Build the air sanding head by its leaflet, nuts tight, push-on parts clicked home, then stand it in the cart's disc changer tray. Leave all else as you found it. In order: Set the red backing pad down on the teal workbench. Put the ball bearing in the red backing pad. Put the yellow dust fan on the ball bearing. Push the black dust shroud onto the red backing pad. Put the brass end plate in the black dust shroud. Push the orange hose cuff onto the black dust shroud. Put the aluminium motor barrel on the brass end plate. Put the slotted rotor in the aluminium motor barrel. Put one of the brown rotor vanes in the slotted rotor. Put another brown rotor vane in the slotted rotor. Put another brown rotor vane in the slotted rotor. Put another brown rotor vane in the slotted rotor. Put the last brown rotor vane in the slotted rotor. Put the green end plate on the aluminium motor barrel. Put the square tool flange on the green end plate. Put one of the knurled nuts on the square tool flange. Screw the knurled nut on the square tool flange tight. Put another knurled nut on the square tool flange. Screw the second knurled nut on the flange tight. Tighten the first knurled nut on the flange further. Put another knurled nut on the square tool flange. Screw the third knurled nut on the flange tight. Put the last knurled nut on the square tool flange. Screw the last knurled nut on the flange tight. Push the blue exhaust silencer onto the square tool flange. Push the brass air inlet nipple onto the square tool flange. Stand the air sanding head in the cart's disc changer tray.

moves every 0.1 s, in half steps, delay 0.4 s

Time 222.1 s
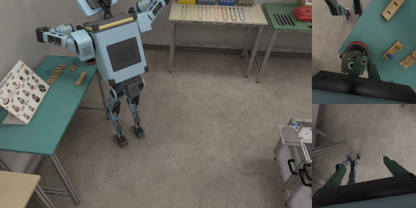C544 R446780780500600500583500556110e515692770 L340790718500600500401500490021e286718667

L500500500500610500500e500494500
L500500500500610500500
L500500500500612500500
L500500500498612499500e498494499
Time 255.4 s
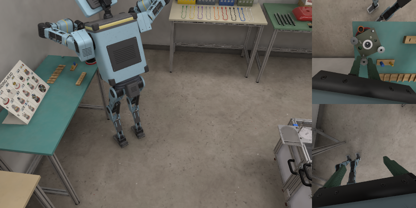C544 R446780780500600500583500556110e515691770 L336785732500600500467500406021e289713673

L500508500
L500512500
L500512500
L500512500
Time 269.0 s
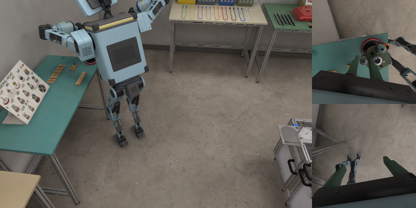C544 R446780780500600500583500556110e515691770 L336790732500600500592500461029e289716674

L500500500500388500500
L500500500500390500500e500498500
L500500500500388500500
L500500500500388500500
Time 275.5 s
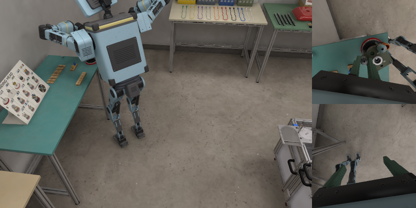C544 R446780780500600500583500556110e515691770 L336790732500600500586500449022e289716674

L500500500500452500500e502492501
L500500500500412500500
L500500500500394500500
L500502500500390500500
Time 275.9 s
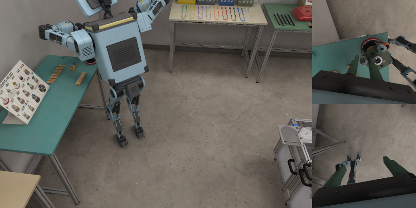C544 R446780780500600500583500556110e515691770 L336790731500600500587500451029e289716674

L500500500500388500500e501496503
L500498500500388500500
L500500500500388500500
L500500500500388500500
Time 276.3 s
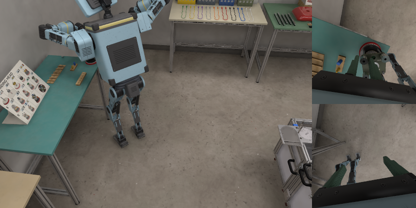C544 R446780780500600500583500556110e515691770 L336791731500600500598500521029e289716674

L500502500500388500500e502498501
L500500500500388500500
L500498500500388500500
L500502500500390500500e500500500
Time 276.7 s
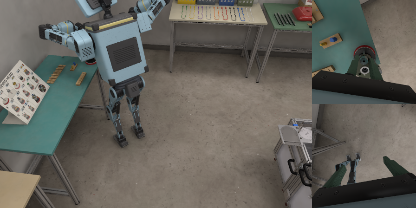C544 R446780780500600500583500556110e515692770 L336790731500600500550500587029e289716674

L500500500500388500500
L500500500500388500500
L500500500500388500500e500498500
L500500500500388500500
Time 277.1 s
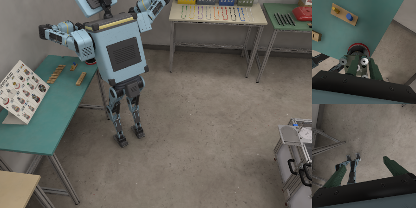C544 R446780780500600500583500556110e515691770 L336790731500600500470500595029e289716674

L500500500500388500500
L500502500500390500500
L500500500499390502500e501496503
L500498500499388502500
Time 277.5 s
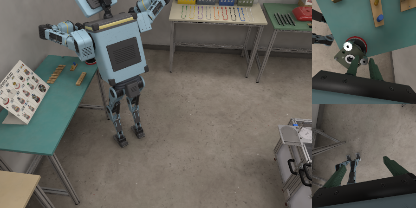C544 R446780780500600500583500556110e515691770 L336790732500600500409500541029e289716674

L500498500502388501500
L500500500502388501500e500498500
L500502500500388500500
L500500500500388500500
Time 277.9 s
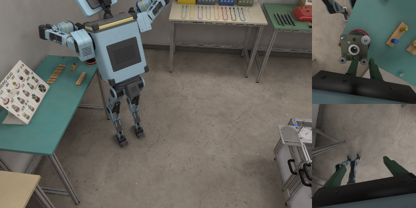C544 R446780780500600500583500555110e515691770 L336790732500600500408500461029e289716674

L500500500500388500500e500498500
L500500500500396500500
L500500500500436500500
L500500500500476500500
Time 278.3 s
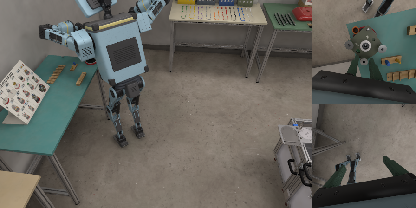C544 R446780780500600500583500556110e515692770 L336790732500600500467500406029e289716674

hold
L500500500500500500471
hold
hold
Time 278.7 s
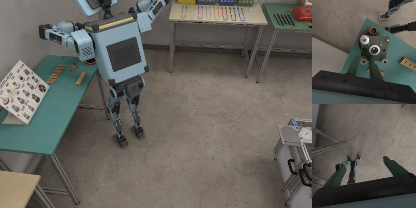C544 R446780780500600500583500556110e515692770 L336790732500600500517500401029e289716674

hold
L500500500500508500500
L500500500500548500500
L500500500500588500500
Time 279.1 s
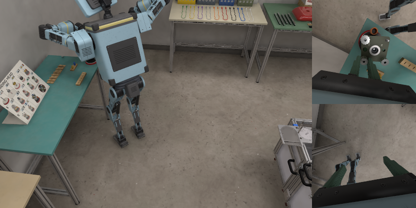C544 R446780780500600500583500555110e515692770 L336790732500600500517500401021e289716674

L500500500500606500500e502496501
L500500500500610500500
L500500500498612499500
L500500500498612499500e500498500
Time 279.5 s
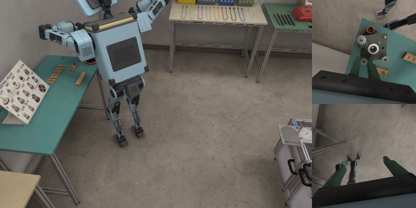C544 R446780780500600500583500556110e515692770 L336790732500600500483500401021e289717674

L500500500500612500500
L500500500500612500500
L500500500500612500500e500498500
L500500500500612500500
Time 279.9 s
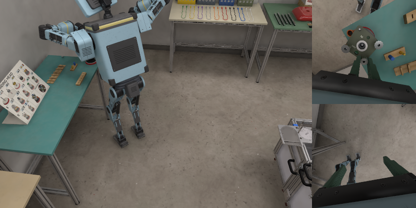C544 R446780780500600500583500556110e515691770 L336790732500600500416500445021e289716674

L500500500500612500500
L500500500500612500500e500498500
L500500500500612500500
L502500501500612500500
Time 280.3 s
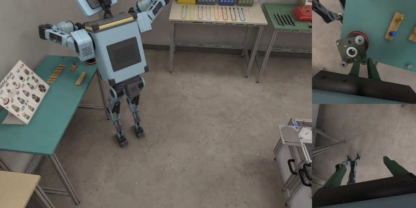C544 R446780780500600500583500555110e515691770 L336790731500600500403500526021e289716674

L502500501500610500500e500498500
L500500500500610500500
L501500498500612500500
L501500498500614500500e500498500
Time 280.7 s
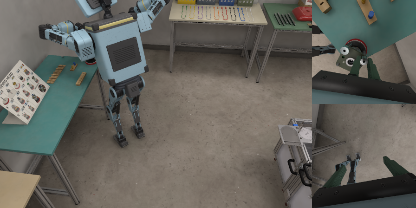C544 R446780780500600500583500556110e515691770 L335790732500600500454500589021e289716674

L500502500498612499500
L500500500500496500500
hold
hold
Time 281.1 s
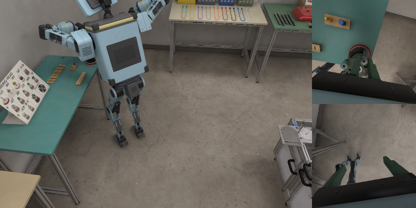C544 R446780780500600500583500555110e515691770 L336790732500600501534499594021e289716674

hold
hold
L500504500
L500506500500502500500
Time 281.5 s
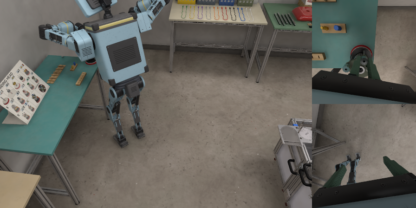C544 R446780780500600500583500556110e515691770 L336790732500600500533500594020e289716674

L500506500500524500500
L500506500500550500500
L500506500500562500500
L500506500500566500500e502496501
L500506500500566500500
L500506500500562500500
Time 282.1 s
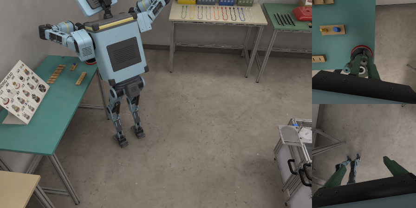C544 R446780780500600500583500556110e515691770 L336791732500600501548500588020e289716674

L500504500500540500500
L500504500
hold
hold
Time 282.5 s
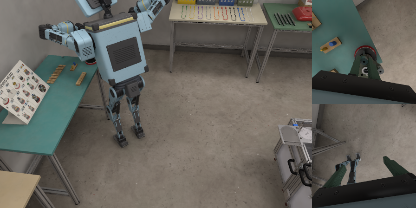C544 R446780780500600500583500556110e515691770 L336791732500600501582500557021e289716674

L500500500
L500498500500500500512
hold
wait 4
L500496500
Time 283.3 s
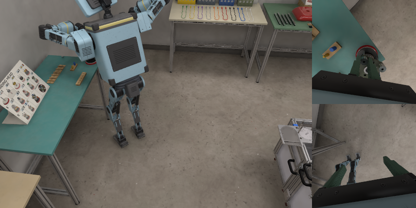C544 R446780780500600500583500556110e515691770 L336791732500600501585500552020e289716674

L498478499
L490460501500498500500
L464462507498486499500
L435480514498474499500
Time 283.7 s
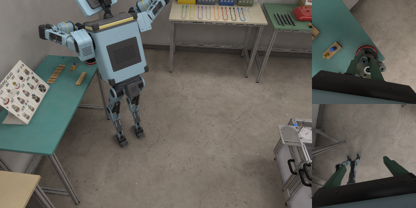C544 R446780780500600500583500556110e515691770 L336791732500600501585500552032e289716674

L412508517500466500500
L403530521500464500506e490512478
L403544521500462500500
L403546521499462502500
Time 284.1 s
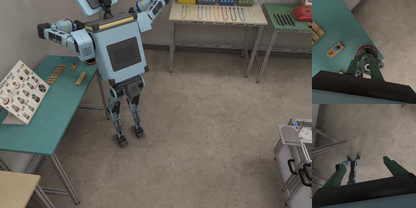C544 R446780780500600500583500556110e515691770 L330784733500600501582500558032e288713670

L404550519499464502500
L406550520502464501500
L406550520502464501500
L406548520502464501500
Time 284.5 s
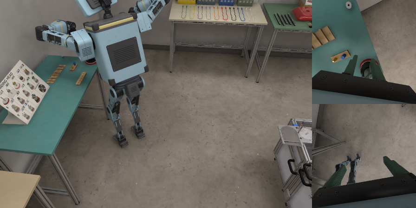C544 R446780780500600500583500556110e515691770 L310790736500600500563500578038e286717666

L410546520502464501500
L418544518500468500500
L436536516500476500500
L455526511501482503500
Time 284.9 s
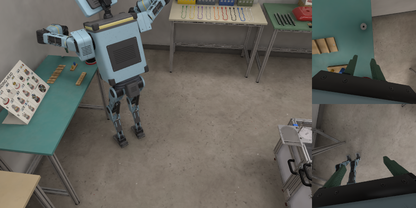C544 R446780780500600500583500556110e515691770 L289801740500600500539500592038e286724668

L475512507501490503500
hold
hold
hold
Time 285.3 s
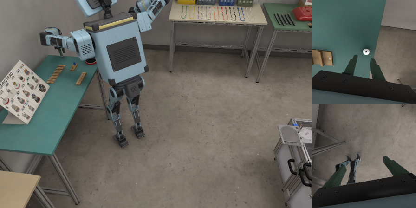C544 R446780780500600500583500555110e515691770 L273810743501600500519500598038e289730673

L502516504
L506530506
L505536503
L501528503
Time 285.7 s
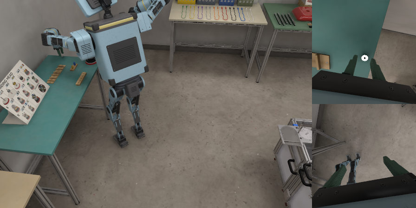C544 R446780780500600500583500556110e515691770 L271810743500600500516500599038e289731673

L502518501
hold
hold
L500500500501500498462
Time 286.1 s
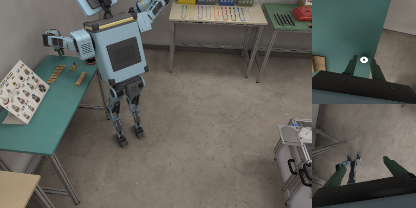C544 R446780780500600500583500556110e515691770 L271816744500600500516500599038e291734676

hold
L498500499500500500500
hold
hold
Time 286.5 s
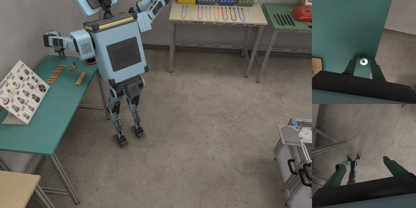C544 R446780780500600500583500556110e515691770 L271818744500600500516500599038e291735676

hold
L505480499
L512458495500496500500
L533448491500486500500e483458477
L557450484500476500500
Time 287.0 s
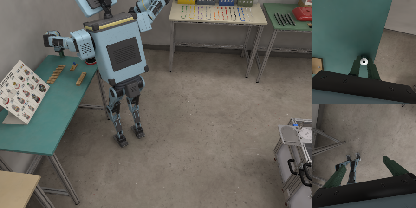C544 R446780780500600500583500556110e515691770 L271818744500600500516500599020e291735676

L574452480500468500500
L580452477500464500500
L584454474498464499500
L583454476498466499500
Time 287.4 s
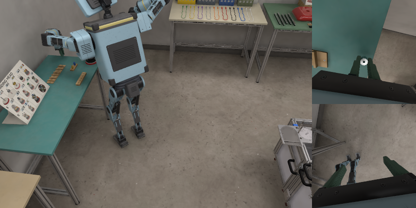C544 R446780780500600500583500555110e515691770 L276809743500600500509500600020e288727671

L582454478499464497500
L585454477499464497500
L585456477500464500500e501470498
L585458477500464500500e504468505
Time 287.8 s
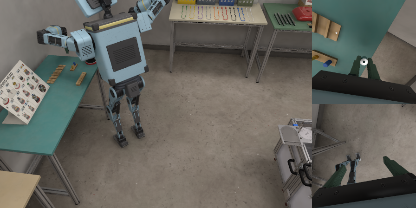C544 R446780780500600500583500556110e515691770 L294799738499600500483499599020e286720665

L585464477498464499500e507472511
L583470476498464499500
L583480476500464500500
L583490476500464500500
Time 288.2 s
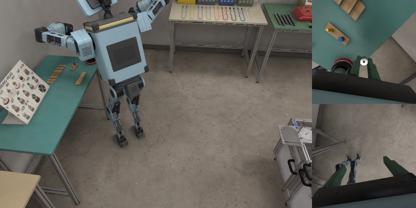C544 R446780780500600500583500556110e515691770 L312789734499600501458499591020e286714665

L584494478501464498500
L584496478499464497500
L579500478498466499500e522490542
L569502480500470500500e523490541
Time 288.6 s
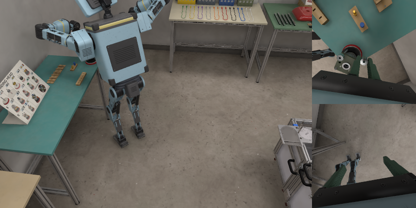C544 R446780780500600500583500556110e515691770 L330784729499600500435499576020e288711669

L552506486500478500500e517498530
L535510490501484498500e513502521
L516510496e507504511
L505506499
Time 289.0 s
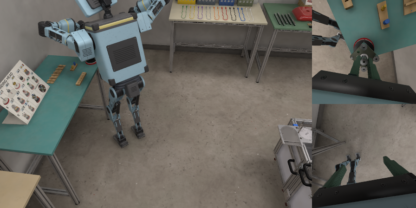C544 R446780780500600500583500555110e515691770 L348783724499600500418500557020e292709677

hold
hold
hold
L498504499
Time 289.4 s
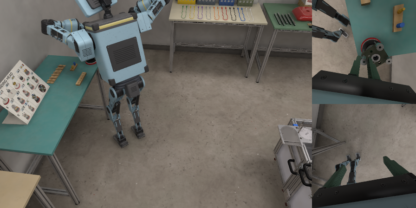C544 R446780780500600500583500556110e515691770 L354785723500600501413500549020e294710680

L498508499
L499512502
L499512502
L500512500
L500510500
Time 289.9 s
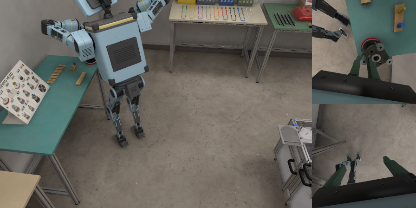C544 R446780780500600500583500556110e515691770 L354786723500600501413500549020e294710680

L500510500
L500512500
L500512500
hold
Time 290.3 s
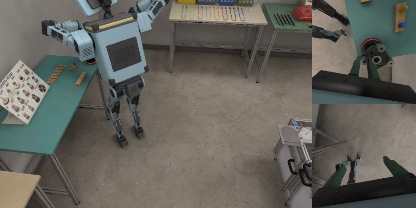C544 R446780780500600500583500556110e515691770 L354789723500600501413500549020e294712681

L500500500
hold
hold
hold
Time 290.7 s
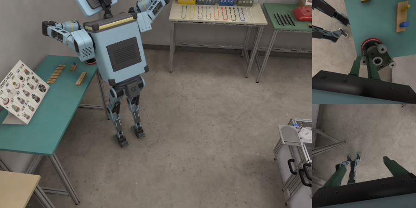C544 R446780780500600500583500556110e515691770 L354790723500600501413500549020e294713681

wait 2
L500500500500542500500
L500500500500584500500
L500500500500600500500
L500500500500602500500e502494501
L500500500500602500500
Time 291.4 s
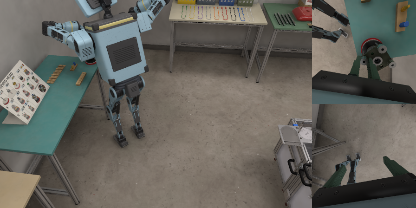C544 R446780780500600500583500556110e515691770 L354790723500600501415500552020e294713681

L500500500499602502500
L500500500499604502500e502496504
L500500500500598500500
L500500500500576500500
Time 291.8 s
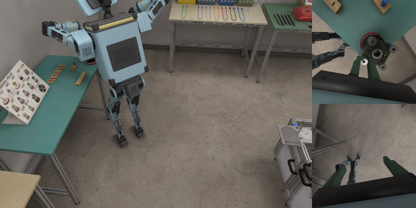C544 R446780780500600500583500556110e515691770 L354790723500600501473500596020e294712681

L500500500500550500500
L500500500500536500500
L500500500500534500500e502494501
L500500500500534500500
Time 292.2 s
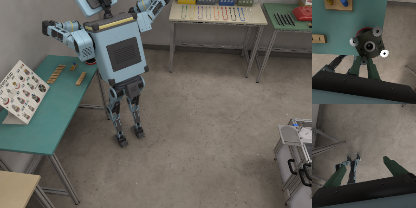C544 R446780780500600500583500556110e515691770 L354790723500600501544500590020e294712682

L500500500500538500500
L500500500500562500500
L500500500500588500500
L500500500500600500500e502494501
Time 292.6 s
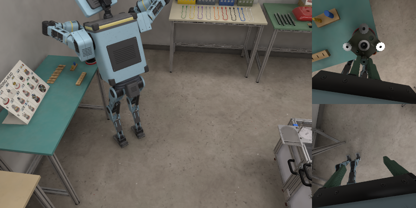C544 R446780780500600500583500556110e515691770 L354790723500600501567500574020e294712682

L500500500500602500500
L500500500500604500500
L498500499500604500500
L498500499500602500500e503494502
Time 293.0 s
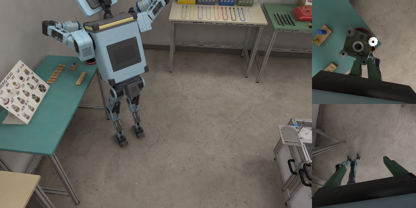C544 R446780780500600500583500555110e515691770 L354790723500600501595500531020e294711682

L500500500499596502500
L500500500499560502500
L498500499500522500500
hold
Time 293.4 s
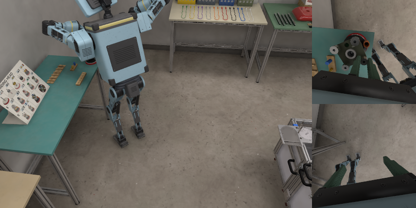C544 R446780780500600500583500556110e515691770 L354790723500600500590500456020e294711682

hold
L500500500500500500510
L500500500500500500509
hold
